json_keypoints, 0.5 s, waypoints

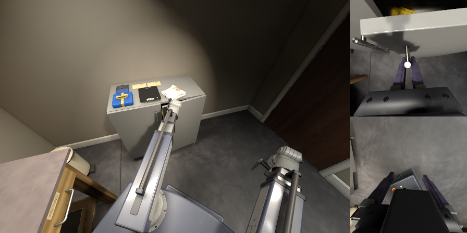R 466 -276 674, 0 0 -100, -53 -85 0, 80. L 607 390 699, 28 35 -89, 79 -62 0, 12. Camera 32 39 1377, 63 33 -70, 47 -88 0
{"right": {"points": [466.9, -275.9, 794.0, 492.9, -233.7, 673.9, 439.8, -318.4, 674.2]}, "left": {"points": [573.6, 347.8, 806.5, 619.4, 380.4, 699.3, 594.2, 400.1, 699.3]}}

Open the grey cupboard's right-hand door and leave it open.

{"right": {"points": [466.8, -276.2, 794.1, 492.9, -233.9, 674.0, 439.7, -318.6, 674.3]}, "left": {"points": [540.6, 221.7, 806.5, 571.2, 268.5, 699.4, 545.8, 277.4, 699.4]}}
